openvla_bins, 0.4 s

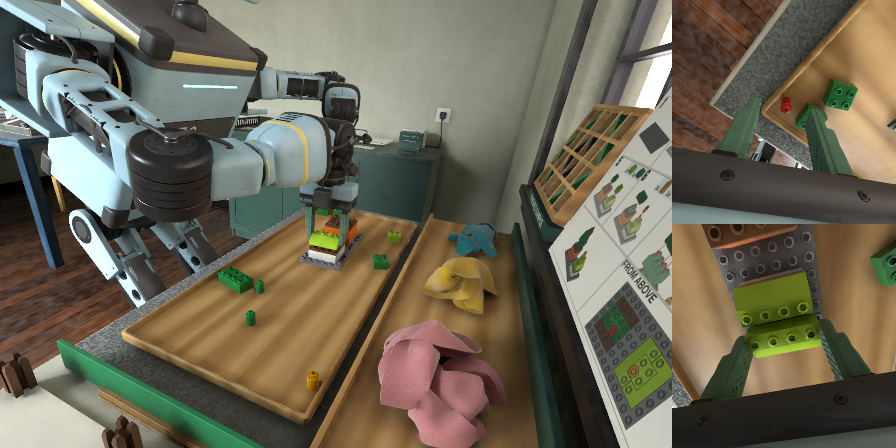R -21 25 720, -7 92 39, 94 19 -29, 63. L 3 -128 1019, -7 92 39, 8 40 -92, 44. Base. Camera 373, 7 -92 -39

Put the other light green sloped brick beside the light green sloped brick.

128 130 132 128 127 128 122 128 128 128 128 128 128 101 128 128 128
